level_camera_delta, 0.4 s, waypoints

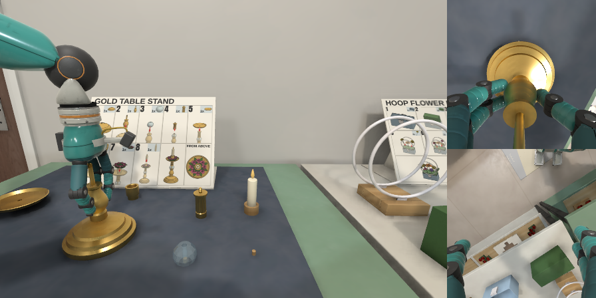R 422 -22 19, 0 100 0, -85 0 52, 126, tips 0 -75 146, 12 74 147, -12 74 147. L -244 201 362, 0 100 0, 17 0 -99, 33, tips 0 25 145, 12 -25 146, -12 -25 146. Base. Camera 292, 0 26 96, 100 0 0

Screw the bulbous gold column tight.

R500500500 L498500500500604500485t500483494i500514496m500514496 B500500500
